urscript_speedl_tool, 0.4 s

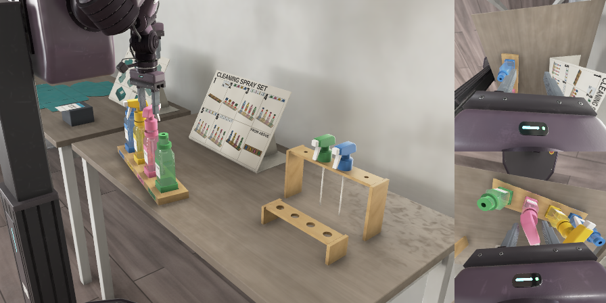R -246 429 1332, -1 100 0, -79 0 62, 48. L -295 335 1684, 0 100 -1, 88 0 47, 58. Base. Camera 679, 0 40 92, 100 0 0

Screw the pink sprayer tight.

speedl(in_tool([-0.002, 0.000, 0.022, -0.01, -0.01, -0.18]), a=5) # right
rq_move(144) # right
speedl(in_tool([0.000, 0.001, 0.000, 0.00, 0.00, 0.00]), a=5) # left
rq_move(121) # left
set_base([0.000, 0.000, 0.000])
